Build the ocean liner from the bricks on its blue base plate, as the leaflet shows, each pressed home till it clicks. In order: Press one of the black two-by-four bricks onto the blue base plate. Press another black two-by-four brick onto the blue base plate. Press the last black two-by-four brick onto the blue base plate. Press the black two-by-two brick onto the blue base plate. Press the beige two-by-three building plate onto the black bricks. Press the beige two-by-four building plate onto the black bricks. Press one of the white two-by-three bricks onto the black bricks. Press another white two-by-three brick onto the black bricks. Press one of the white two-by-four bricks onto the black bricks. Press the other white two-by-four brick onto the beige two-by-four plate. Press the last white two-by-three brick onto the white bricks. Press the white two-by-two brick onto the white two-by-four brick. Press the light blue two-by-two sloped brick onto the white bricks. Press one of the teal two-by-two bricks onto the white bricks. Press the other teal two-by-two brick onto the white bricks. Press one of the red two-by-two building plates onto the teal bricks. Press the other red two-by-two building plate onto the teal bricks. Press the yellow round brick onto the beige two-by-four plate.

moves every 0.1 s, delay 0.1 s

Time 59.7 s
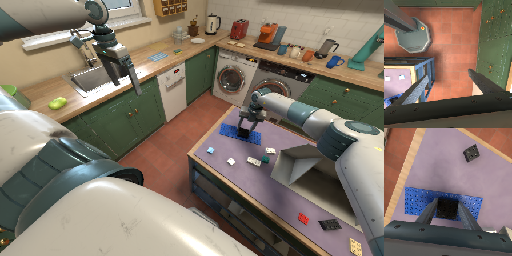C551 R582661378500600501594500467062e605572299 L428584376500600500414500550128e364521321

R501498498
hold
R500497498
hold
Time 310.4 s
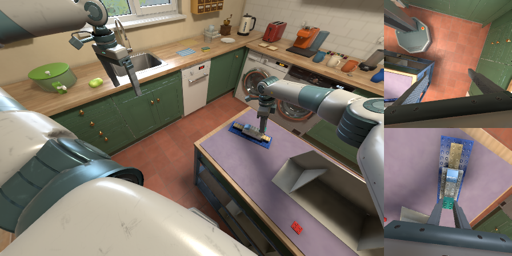C551 R602646367526595483554501584031e605556299 L427585375500600500414500550128e363522320

R500500498
R500501497
R500503497
R501503497
R501503498
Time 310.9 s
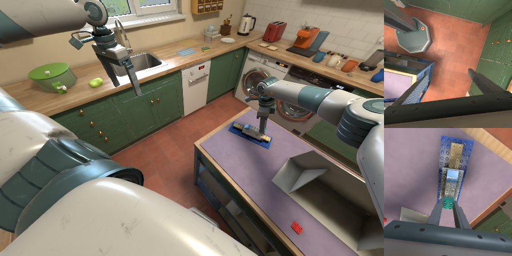C551 R602646367526595483554501584031e605556299 L427585375500600500414500550128e363522320

hold
hold
R500500498
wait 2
R500502498
R500505498
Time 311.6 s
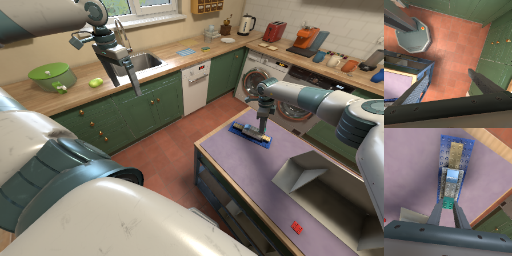C551 R602647367526595483554500584031e605557299 L427585375500600500414500550128e363522320

R500507498
R500510498
R500512498
R500511498
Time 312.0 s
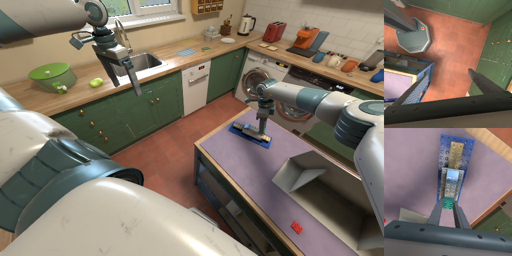C551 R603648367526595483554500584031e605558300 L427585375500600500414500550128e363522320

R501512498
hold
hold
R501508498
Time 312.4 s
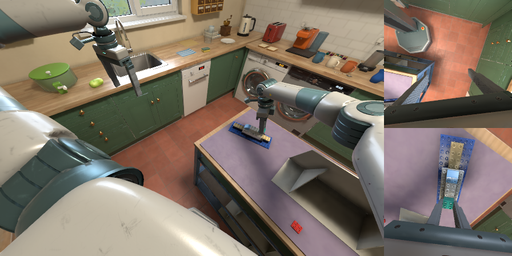C551 R603648368526595483554500584031e605558301 L428585376500600500414500550128e364522321

R500504498
R500500498
R500498497
R500496497
hold
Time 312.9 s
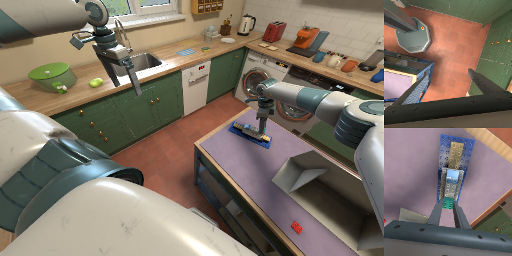C551 R602648367526595483554500584031e605557299 L427585375500600500414500550128e363522320

R500496498
hold
hold
hold
